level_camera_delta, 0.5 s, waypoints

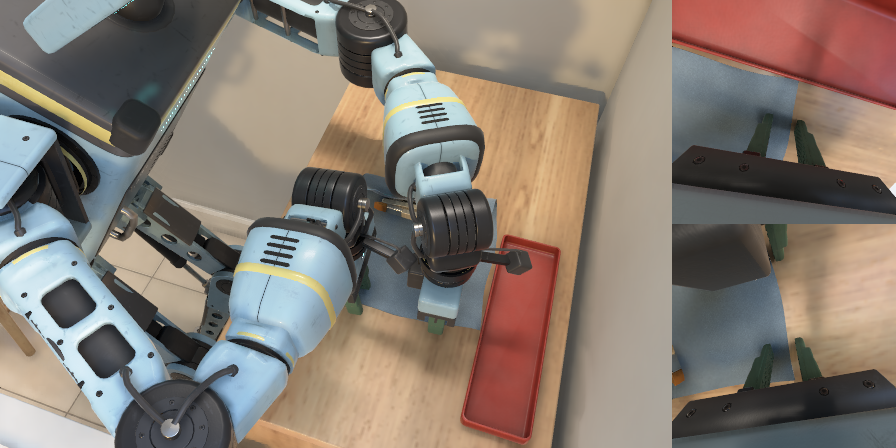R 25 757 456, 18 98 -2, -29 4 -96, 31. L 135 758 425, 4 100 2, -28 3 -96, 31. Base. Camera 771, -1 79 61, 100 1 0

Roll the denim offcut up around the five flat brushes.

R501502500501500500483 L501502499500500500484
